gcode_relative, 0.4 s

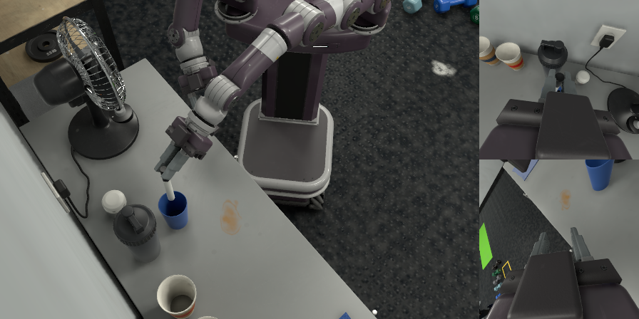R 452 -203 165, 69 40 -60, 22 -91 -35, 45. L 675 -269 246, 65 -53 -55, -66 -75 -5, 16. Camera 1234 1 1286, -50 -9 -86, -14 99 -2

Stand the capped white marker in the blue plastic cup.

T1 G91 G1 X0.0 Y0.1 Z0.0
T2 G91 G1 X0.8 Y0.5 Z-7.5 A0.0 B0.0 C0.0 S0.0
